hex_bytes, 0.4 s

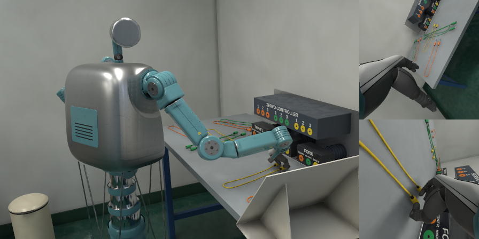R 404 637 1445, 47 87 16, -33 0 94, 13, tips 18 27 106, 17 66 108, 6 44 74. L -312 391 2058, -1 97 24, -100 0 -4, 96, tips 15 12 123, 21 -106 124, 4 -106 125. Base. Camera 653, -2 26 96, 100 7 0

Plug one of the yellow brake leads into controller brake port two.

778807709800800800DD6800800800800800800800800800800800800800800800000800800800800800800800800800800800800
